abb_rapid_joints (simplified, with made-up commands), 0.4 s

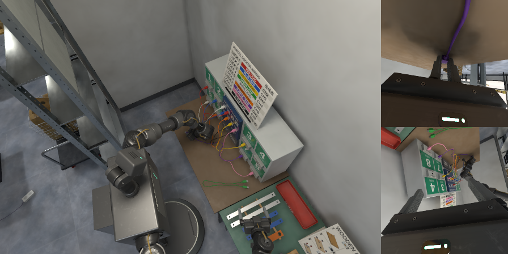R joints 79 56 -81 109 -40 16 70, 541 -171 399, 18 80 -57, -98 22 0, 110. L joints 62 31 -132 55 -71 -6 -105, 364 549 21, -40 53 -74, -80 -61 -1, 15. Torso joints 922. Base. Camera 308 -339 1643, 5 50 -86, 96 -26 -10
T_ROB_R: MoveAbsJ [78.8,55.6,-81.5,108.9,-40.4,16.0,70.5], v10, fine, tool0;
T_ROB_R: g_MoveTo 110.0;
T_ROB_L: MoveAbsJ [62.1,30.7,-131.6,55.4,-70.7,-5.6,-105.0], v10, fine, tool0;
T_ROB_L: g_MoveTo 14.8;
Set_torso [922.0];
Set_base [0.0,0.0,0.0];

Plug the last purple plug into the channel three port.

T_ROB_L: MoveAbsJ [65.4,36.5,-125.4,66.5,-75.7,-4.0,-92.4], v150, fine, tool0;
T_ROB_L: g_MoveTo 0.0;
Set_base [-0.2,0.0,0.0];
